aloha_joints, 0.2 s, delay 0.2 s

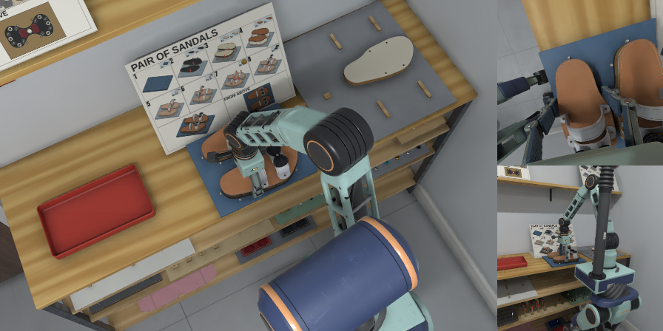R joints 4 21 20 123 -12 37 -66, 413 92 45, 0 0 -100, 100 0 0, 95. Torso joints 305. Base. Camera -124 277 1428, 38 -13 -92, -44 -90 -5
[0.063, 0.372, 0.342, 2.151, -0.206, 0.644, -1.150, 0.69, 0.305, 0.000, 0.000, 0.000]

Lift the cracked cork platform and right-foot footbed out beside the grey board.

[0.066, 0.361, 0.345, 2.147, -0.203, 0.658, -1.155, 0.65, 0.305, 0.000, 0.000, 0.000]
